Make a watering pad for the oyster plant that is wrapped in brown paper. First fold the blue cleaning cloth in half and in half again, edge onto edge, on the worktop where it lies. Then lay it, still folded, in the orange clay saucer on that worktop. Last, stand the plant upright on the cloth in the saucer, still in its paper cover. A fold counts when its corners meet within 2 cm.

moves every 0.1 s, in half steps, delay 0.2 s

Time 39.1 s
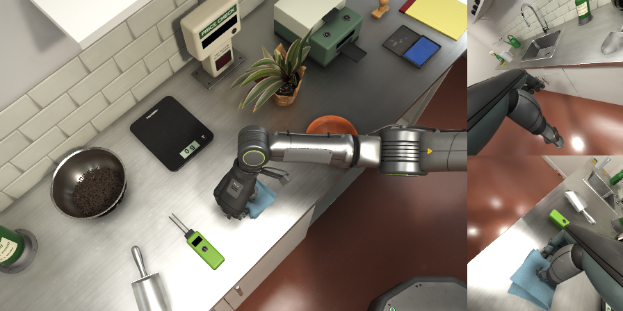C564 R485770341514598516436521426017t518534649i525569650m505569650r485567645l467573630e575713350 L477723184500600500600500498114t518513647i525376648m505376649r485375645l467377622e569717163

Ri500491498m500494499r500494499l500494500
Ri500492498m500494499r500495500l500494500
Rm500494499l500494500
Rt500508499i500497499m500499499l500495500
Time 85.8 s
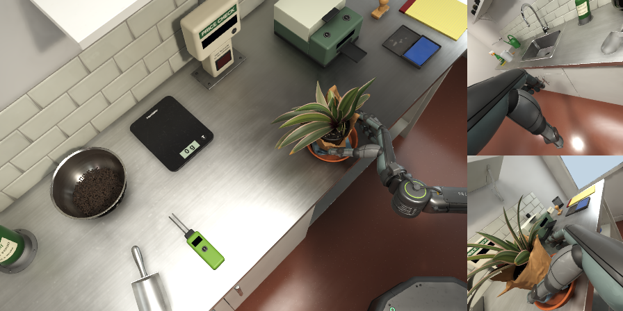C564 R552755387417526550552500586114t518487647i525624648m504625649r485626645l467622623e666743329 L477723184500600500600500498114t518513647i525376648m505376649r485375645l467377622e569717163

hold
hold
hold
hold
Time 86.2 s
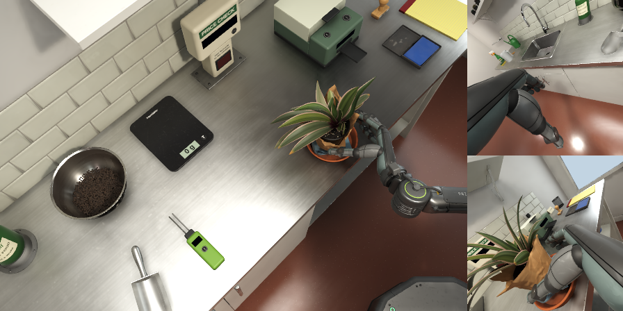C564 R552755387417526550552500586114t518487647i525624648m504625649r485626645l467622623e666743329 L477723184500600500600500498114t518513647i525376648m505376649r485375645l467377622e569717163

hold
R519496488
R537494479
R552492470
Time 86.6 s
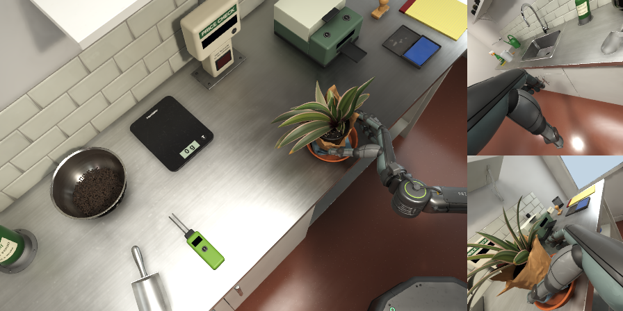C564 R552755387417526550552500586114t518487647i525624648m504625649r485626645l467622623e666743329 L477723184500600500600500498114t518513647i525376648m505376649r485375645l467377622e569717163

R557490466
R560488464
R564484461501500502500
R570480459
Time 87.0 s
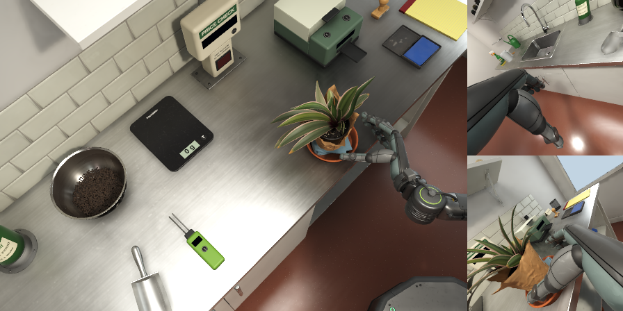C564 R561753381417527550552500586114t518487647i525624648m504625649r485626645l467622623e673742323 L477723184500600500600500498114t518513647i525376648m505376649r485375645l467377622e569717163

R567480459
R549486472
R525492486
hold
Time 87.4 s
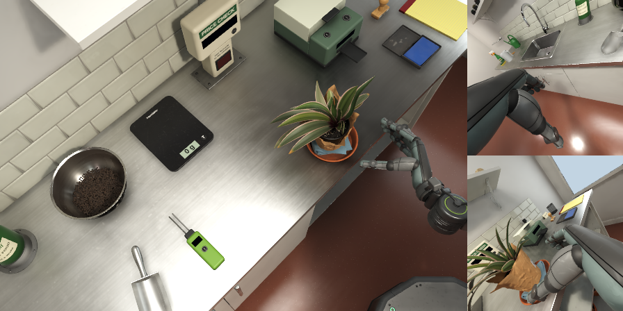C564 R572751374418526550552500585114t518487647i525624648m504625649r485626645l467622623e684739311 L477723184500600500600500498114t518513647i525376648m505376649r485375645l467377622e569717163

hold
hold
hold
hold
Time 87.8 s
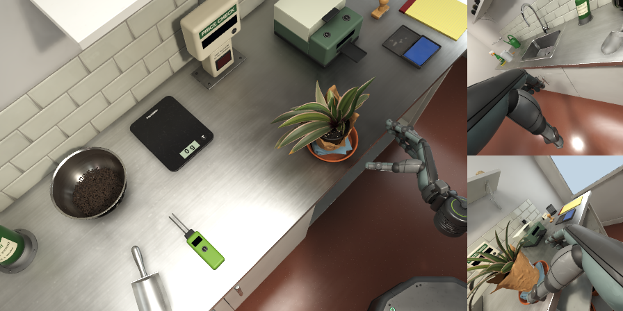C564 R574750373417526550552500586114t518487647i525624648m504625649r485626645l467622623e686738307 L477723184500600500600500498114t518513647i525376648m505376649r485375645l467377622e569717163

hold
hold
hold
hold
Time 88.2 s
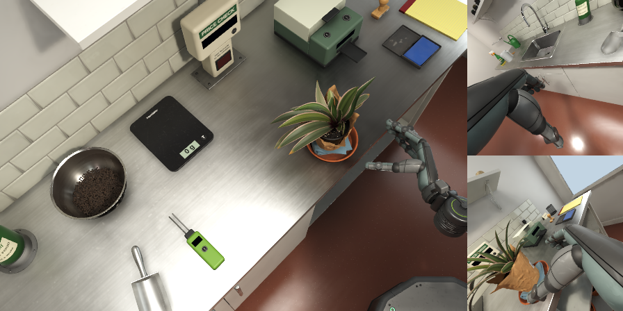C564 R574750373417526550552500586114t518487647i525624648m504625649r485626645l467622623e686738307 L477723184500600500600500498114t518513647i525376648m505376649r485375645l467377622e569717163

hold
hold
hold
hold
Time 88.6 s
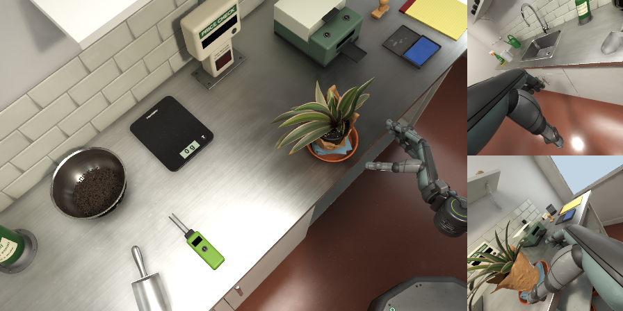C564 R574750373417526550552500586114t518487647i525624648m504625649r485626645l467622623e686738307 L477723184500600500600500498114t518513647i525376648m505376649r485375645l467377622e569717163

hold
hold
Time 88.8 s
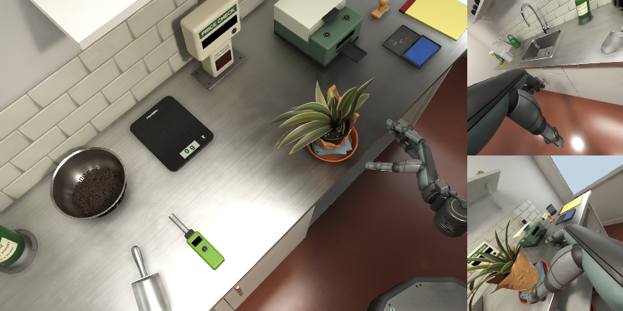C564 R574750373417526550552500586114t518487647i525624648m504625649r485626645l467622623e686738307 L477723184500600500600500498114t518513647i525376648m505376649r485375645l467377622e569717163

hold
hold
hold
hold
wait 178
done
